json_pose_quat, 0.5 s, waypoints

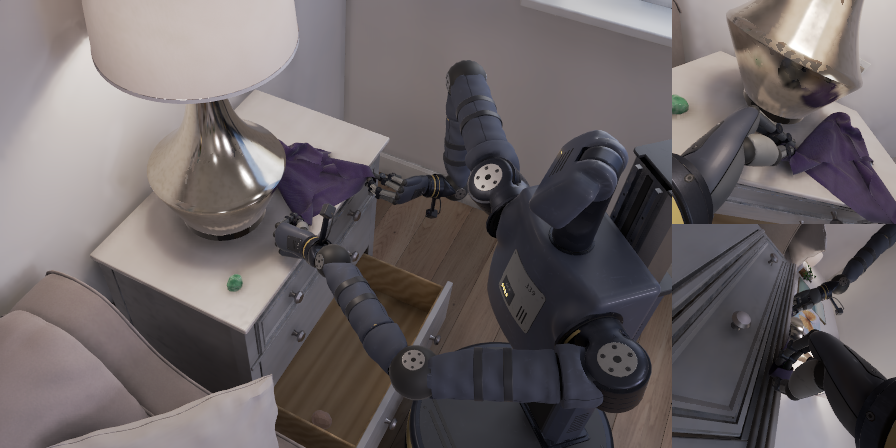R 225 -547 714, 73 -66 17, 64 75 17, 17, tips 15 31 125, 24 63 125, 6 63 125, -10 40 66, -21 39 60. L 464 -407 781, -33 -80 -50, -92 38 0, 0, tips 17 -43 125, 25 -51 126, 6 -46 125, -10 -43 56, -22 -42 51. Camera 692 661 2007, -19 -63 -75, -96 28 1
{"right": {"position": [0.225, -0.547, 0.714], "rotation": [0.736, 0.282, 0.577, -0.213], "gripper": 0.017, "thumb": [0.015, 0.031, 0.125], "index": [0.024, 0.063, 0.125], "middle": [0.006, 0.063, 0.125], "ring": [-0.010, 0.040, 0.066], "little": [-0.021, 0.039, 0.060]}, "left": {"position": [0.464, -0.407, 0.781], "rotation": [0.417, 0.481, -0.719, 0.281], "gripper": 0.000, "thumb": [0.017, -0.043, 0.125], "index": [0.025, -0.051, 0.126], "middle": [0.006, -0.046, 0.125], "ring": [-0.010, -0.043, 0.056], "little": [-0.022, -0.042, 0.051]}}

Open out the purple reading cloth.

{"right": {"gripper": 0.000, "thumb": [0.015, 0.042, 0.125], "index": [0.024, 0.052, 0.126], "middle": [0.006, 0.053, 0.125]}, "left": {"rotation": [0.417, 0.481, -0.718, 0.280], "thumb": [0.020, -0.077, 0.106], "index": [0.018, -0.033, 0.117], "middle": [0.003, -0.031, 0.114], "ring": [-0.011, -0.043, 0.056], "little": [-0.021, -0.041, 0.052]}}
